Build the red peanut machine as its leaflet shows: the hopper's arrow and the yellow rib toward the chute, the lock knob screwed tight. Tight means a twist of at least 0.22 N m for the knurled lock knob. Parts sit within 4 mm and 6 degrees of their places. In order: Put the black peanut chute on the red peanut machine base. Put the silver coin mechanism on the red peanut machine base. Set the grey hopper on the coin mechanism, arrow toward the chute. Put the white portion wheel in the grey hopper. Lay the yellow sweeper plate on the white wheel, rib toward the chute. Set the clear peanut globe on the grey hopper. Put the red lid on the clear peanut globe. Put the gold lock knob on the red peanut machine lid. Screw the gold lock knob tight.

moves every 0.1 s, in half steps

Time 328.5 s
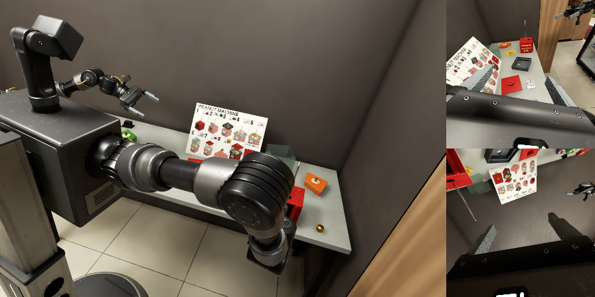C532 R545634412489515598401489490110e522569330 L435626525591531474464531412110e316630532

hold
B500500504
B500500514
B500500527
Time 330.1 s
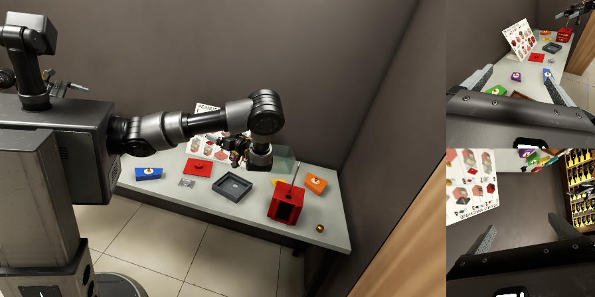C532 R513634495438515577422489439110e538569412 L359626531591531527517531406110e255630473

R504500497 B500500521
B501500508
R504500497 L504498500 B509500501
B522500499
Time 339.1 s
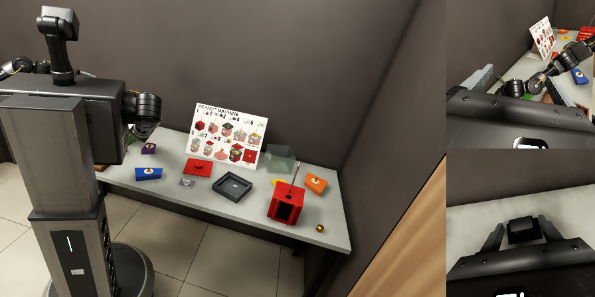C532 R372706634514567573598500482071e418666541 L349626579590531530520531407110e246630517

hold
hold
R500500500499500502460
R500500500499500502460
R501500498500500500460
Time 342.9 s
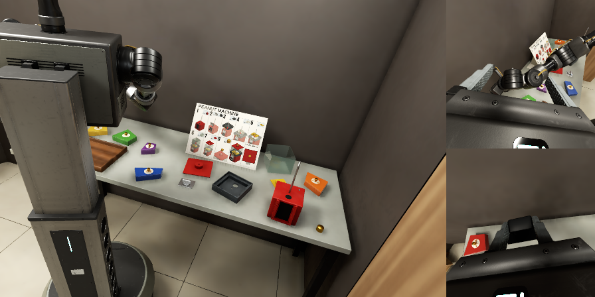C532 R372652634513567573598500482047e421623545 L349587579590531530520531407110e246591517

hold
hold
hold
hold
B494500500
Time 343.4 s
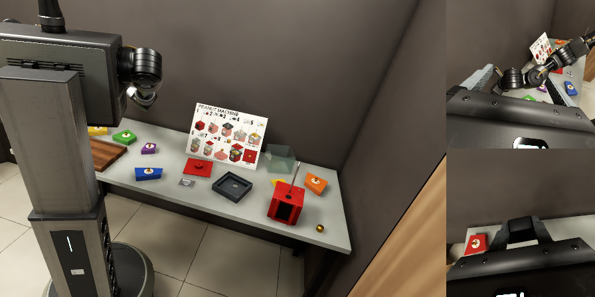C532 R372652634513567573598500482047e422623545 L349587579590531530520531407110e246591517

B482500500
B468500500
R501490489 L503492486 B456500500
B447500500
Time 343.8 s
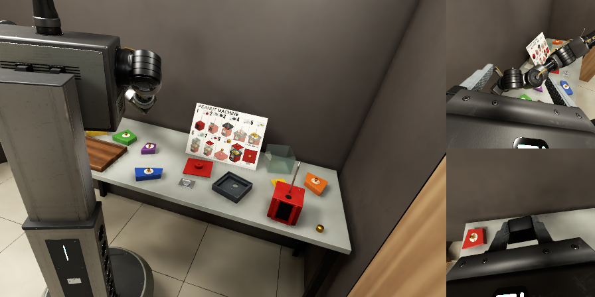C532 R373653623513567573598500482047e423623533 L350588568590531530520531407110e248591505

B441500500
B440500500
B443500501
B450500501
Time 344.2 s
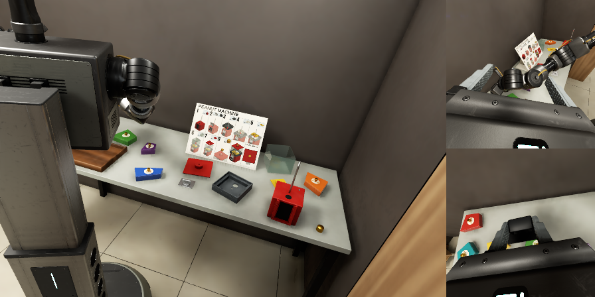C532 R376651596513567573598500482047e426623508 L353587541590531530520531407110e251591480

B460500500
B473500500
hold
B498500494
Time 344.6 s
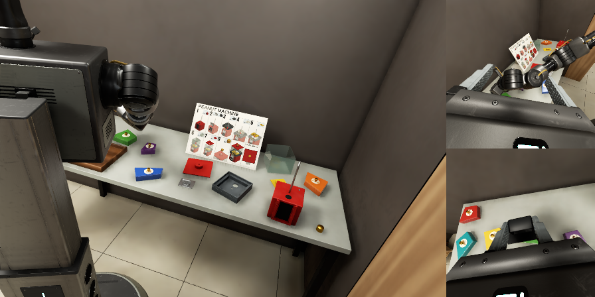C532 R378651583513567573598500482047e428623496 L355586528590531531521532407110e252591468

B501500482
B500500469
R506496496 L508498497 B500500457
R508494493 B500500445
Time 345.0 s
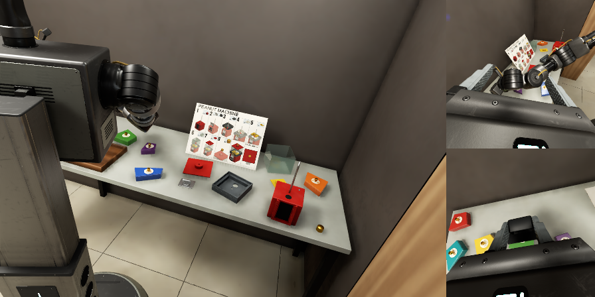C532 R393652585520567572596500474047e436623492 L365587532592531523513531406110e259591479

B500500436
R505502503 L504500502 B500500430
B500500426
B500500425
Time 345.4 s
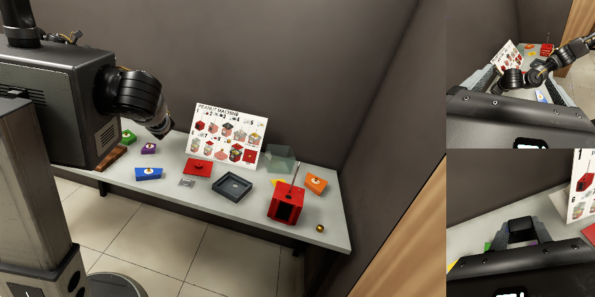C532 R432652580533567566589500455047e455623480 L394587534595531503493531405110e278591504

B500500425
B500500429
B500500436
B500500445
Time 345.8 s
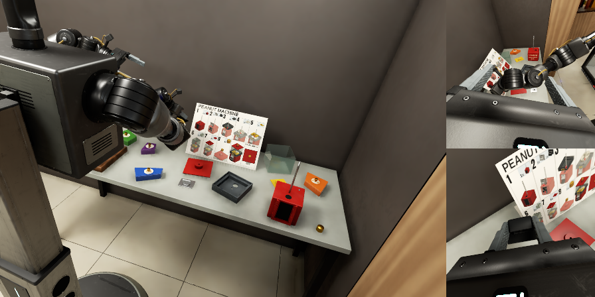C532 R470652566547567558577500437047e470623464 L423587528593531483473531409110e303591524

B500500455
R496498500 L496500500 B500500467
R496498500 B500500480
R495498502
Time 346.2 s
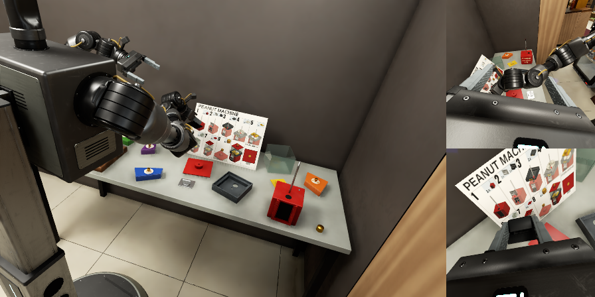C532 R487652556553567552570500429047e477623455 L437587524591531473463531412110e317591532

L495500502
hold
hold
hold
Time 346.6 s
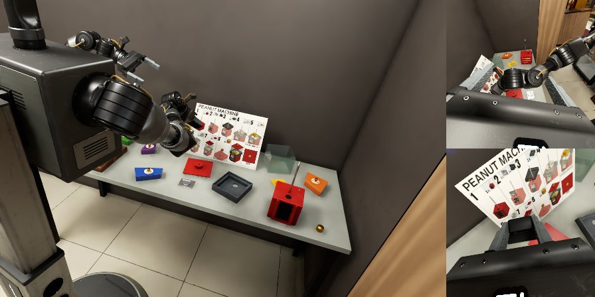C532 R486652556553567552570500429047e477623455 L436587525591531473463531412110e317591532

R501500498
hold
hold
R513498505504506504500
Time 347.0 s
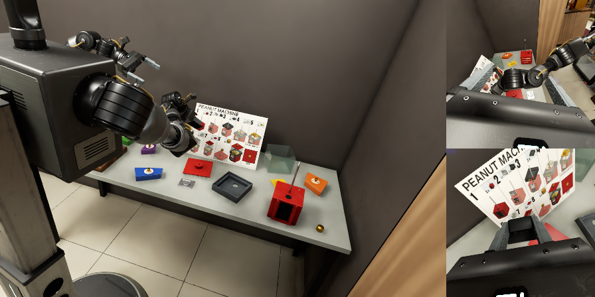C532 R487652556553567552570500429047e476623455 L436587524591531473464531412110e317591532

R531494509509514509500
R551492501515522514500
R560490488518526518500
R564490472519530521500
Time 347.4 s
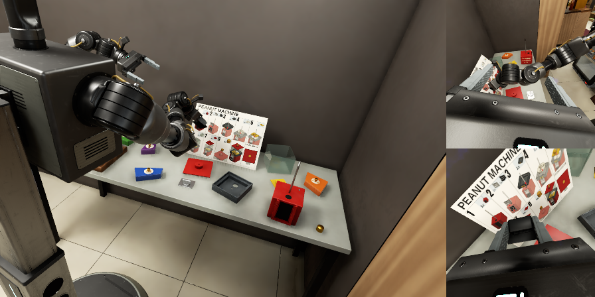C532 R494651557554567551561511422047e478623454 L436587525591531473464531412110e317591532

R562488462519530521500
R557490455521528520500
R556490452521528520500
R553494448519528521500
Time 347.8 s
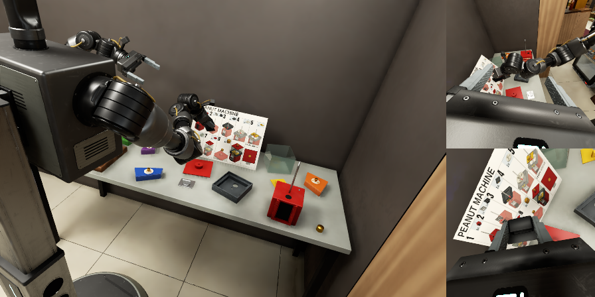C532 R507648547554568550538533414047e484627448 L436587524591531473463531412110e317591532

R550492449519528521500
R549494447520528522500
R546494445520528523500
R547496443518528522500
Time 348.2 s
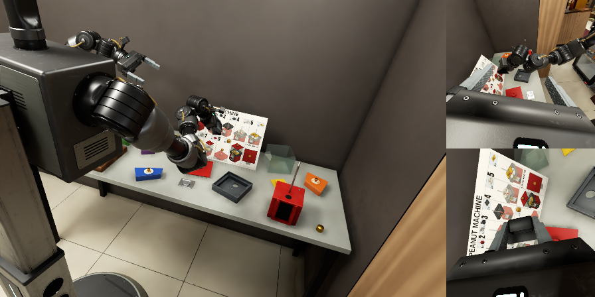C532 R517647536552569550515550415047e489632440 L436587524591531473463531412110e317591532

R548496441518526522500
R546498440520526523500
R547498438520526523500
R547498438520528523500
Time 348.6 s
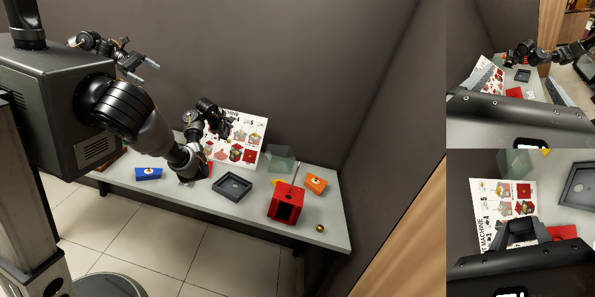C532 R527646524550571550490562422047e491637432 L436587524591531473463531412110e317591532

R545498438520526523500
R545500438520526523500
R544500439518526522500
R545500438519526525500
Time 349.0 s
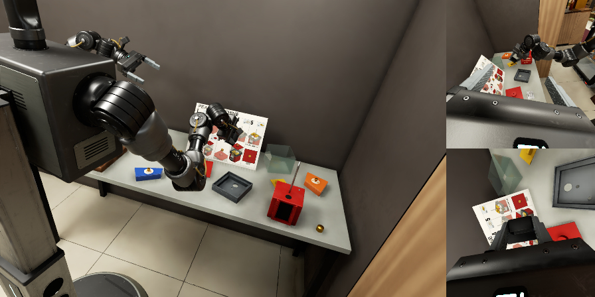C532 R536646511547572551465568436047e489642425 L436587524591531473463531412110e317591532

R545502438519524525500
R546504436519524525500
R546504436517526524500
R547506434516526526500
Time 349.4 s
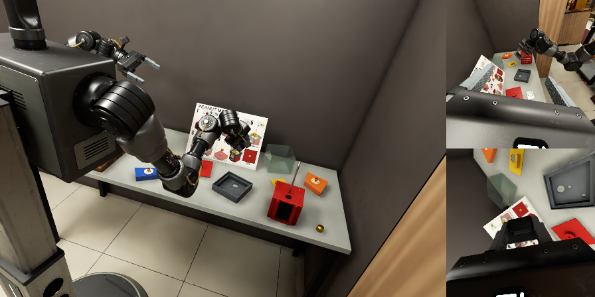C532 R545646497543573553443567453047e482645424 L436587524591531473464531412110e317591532

R549508433518526527500
R549510435518524527500
R547512434516524526500
R547512434516524526500
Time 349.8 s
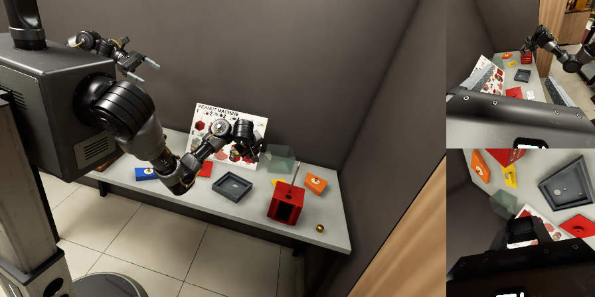C532 R555648483538574556424559473047e478644428 L436587524591531473464531412110e317591532

R549512433515524528500
R550516431515526528500
R552520432515526528500
R551524434515524528500
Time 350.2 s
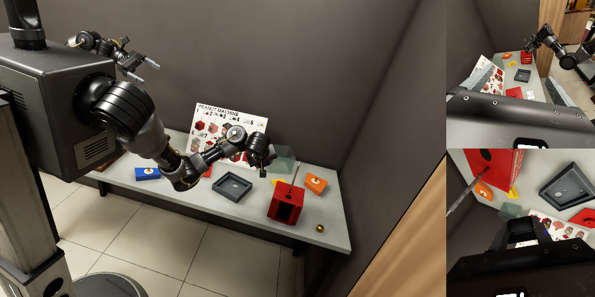C532 R564651471534574558412547492047e483641430 L436587524591531473464531412110e317591532

R554526433514524530500
R554530433512524529500
R556536434512526529500
R558544438512526529500
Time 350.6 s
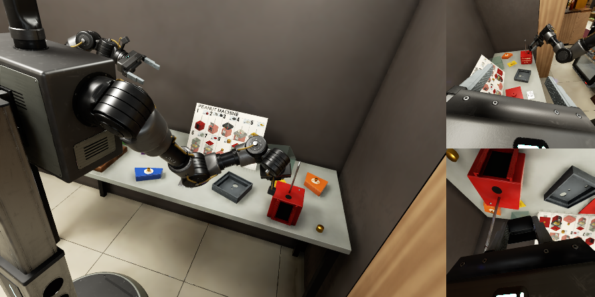C532 R576658455528574561404524515047e494636430 L436587524591531473464531412110e317591532

R558552442511524528500
R554558451509522527500
R548562464508522524500
R533554479505516516500
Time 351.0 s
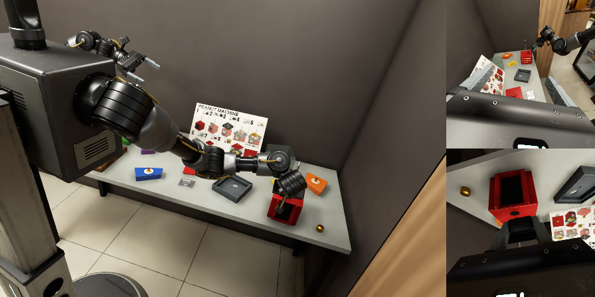C532 R588670445524574563405504532047e507627431 L436587524591531473464531412110e317591532

R518542491503508508500
R507524495
hold
hold
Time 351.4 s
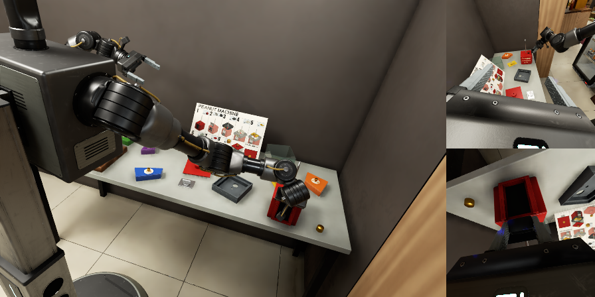C532 R590676444523574563406500535047e510623431 L436587524591531473464531412110e317591532

hold
hold
R500504496
R499506493
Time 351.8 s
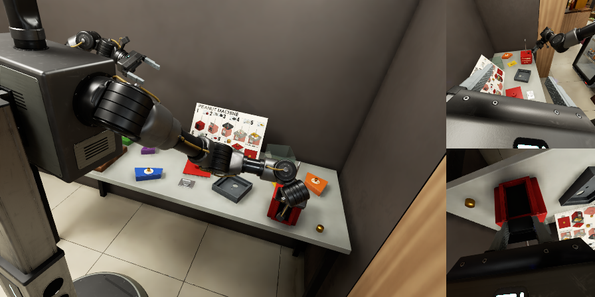C532 R590677443523574563406500535047e510623431 L436587524591531473464531412110e317591532

R499506493
R500506496
R500508500
R501510503
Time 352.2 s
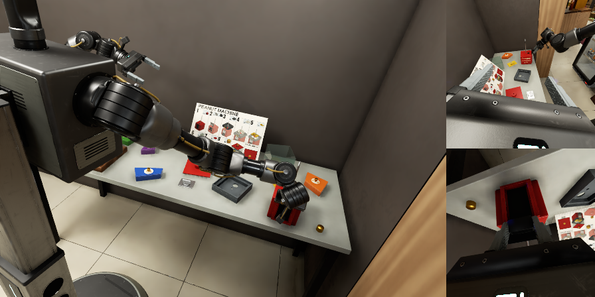C532 R590678443523574563406500535047e511623431 L436587524591531473464531412110e317591532

R501512503498500499500
R499514502
hold
R500502500
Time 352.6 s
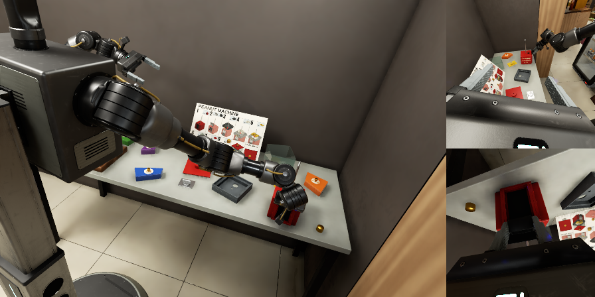C532 R590681443523575562406500535047e511623432 L436587524591531473464531412110e317591532

hold
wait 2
R500524500
R500550500
R500568500
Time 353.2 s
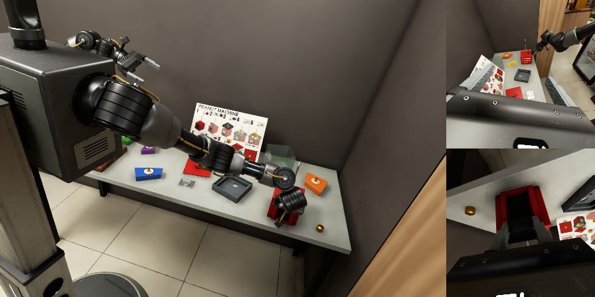C532 R590686443523575562406500535047e512622431 L436587524591531473464531412110e317591532

R501568498500502500500
R498566499
R498558499
R498544499500500500500
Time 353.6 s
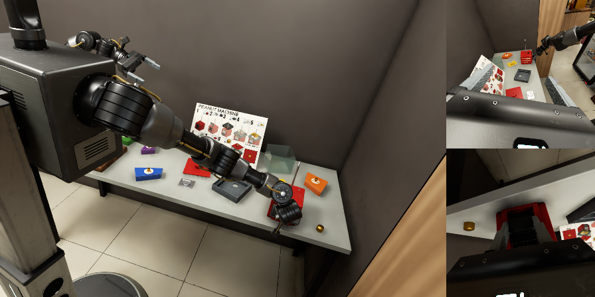C532 R590699443523575562407500535047e514622428 L436587524591531473464531412110e317591532

R498530499
R500522500
R500516500
R500510500
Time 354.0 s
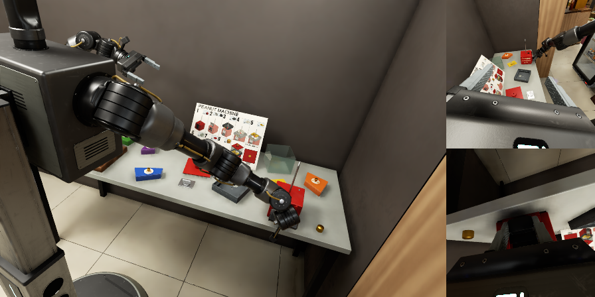C532 R590704443523575562406500535047e516623424 L436587524591531473464531412110e317591532

hold
R498502499
hold
hold
R500502500499500502514
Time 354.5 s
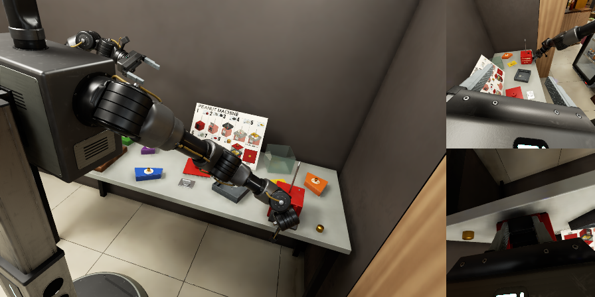C532 R590705443524574563407500535047e516623424 L436587524591531473464531412110e317591532

R500502500499500502512
hold
hold
hold
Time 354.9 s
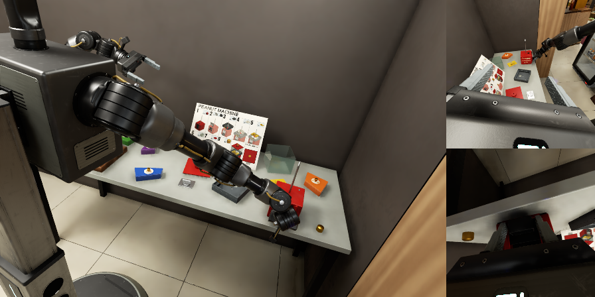C532 R590705443523575562407499535059e516623424 L436587524591531473464531412110e317591532

hold
hold
hold
R495478484
R487454469
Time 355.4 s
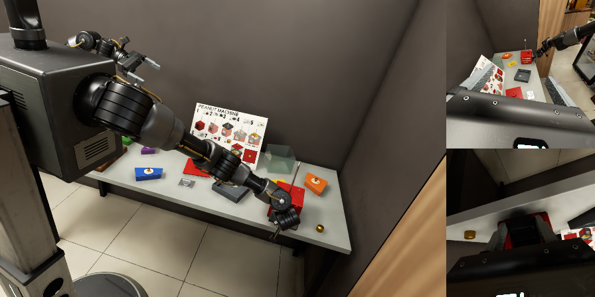C532 R590702441523575562407499536059e515623425 L436587524591531473463531412110e317591532

R480432461499496497500
R472422459496492496491
R459424475491486491500
R446436500487478487500
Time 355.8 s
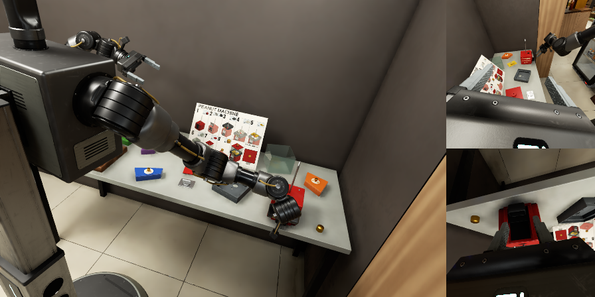C532 R583687434523577560405506529050e507629428 L436587524591531473463531412110e317591532

R433452522484472483500
R420464534482468482500
R412478541482468482500
R411488543481468484500
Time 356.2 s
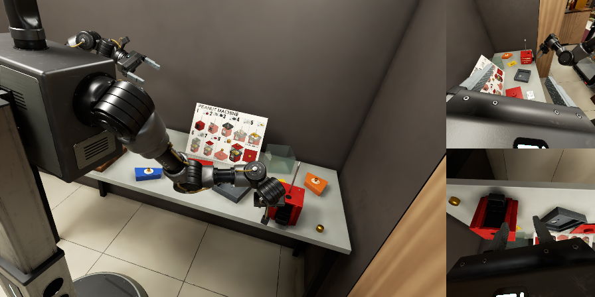C532 R567681441521582554402521507050e488642426 L436587524591531473463531412110e317591532

R415494544480468483500
R417500545480468483500
R416504547480470483500
R418504546478472482500
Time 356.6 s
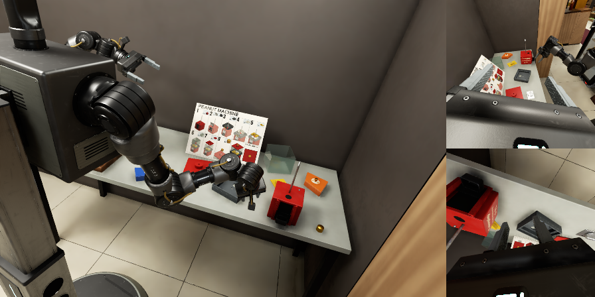C532 R550681451521587544407531482050e472651418 L436587524591531473463531412110e317591532

R418506546478470482500
R421506545477470484500
R422508548476470486500
R422510548476472486500
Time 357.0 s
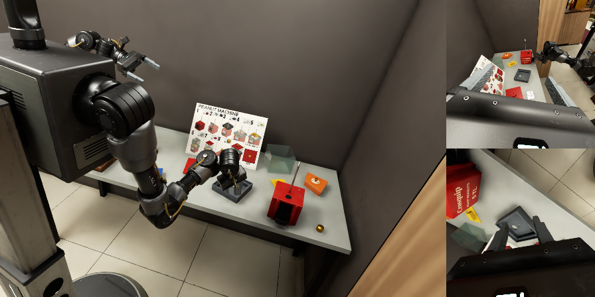C532 R536682459523591534416536460050e469657401 L436587524591531473463531412110e317591532

R424512549478472486500
R422512548478470486500
R421512550475470487500
R421512550473470486500
